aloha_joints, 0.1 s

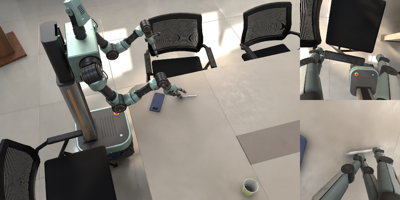R joints 14 0 107 0 -94 1, 571 -240 16, 45 -1 -89, 89 -2 45, 2, tips 0 26 141, 12 65 151, -12 25 158. L joints 21 0 107 0 -113 90, 542 237 47, 26 0 -97, 0 -100 0, 126, tips 0 75 145, 12 -74 147, -12 -74 147. Torso joints 594. Camera 170 -1320 1477, 12 60 -79, 97 -25 -4
[0.365, -0.001, 1.867, -0.001, -1.972, 1.570, 1.00, 0.000, 0.075, 0.145, 0.012, -0.074, 0.147, -0.012, -0.074, 0.147, 0.242, 0.002, 1.869, -0.007, -1.637, 0.024, 0.01, 0.000, 0.026, 0.141, 0.012, 0.065, 0.151, -0.012, 0.025, 0.158, 0.594]

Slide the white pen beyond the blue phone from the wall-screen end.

[0.365, -0.001, 1.868, -0.001, -1.972, 1.570, 1.00, 0.000, 0.075, 0.145, 0.012, -0.074, 0.147, -0.012, -0.074, 0.147, 0.251, 0.000, 1.926, -0.014, -1.684, 0.020, 0.00, 0.000, 0.039, 0.131, 0.012, 0.074, 0.146, -0.012, 0.009, 0.155, 0.594]
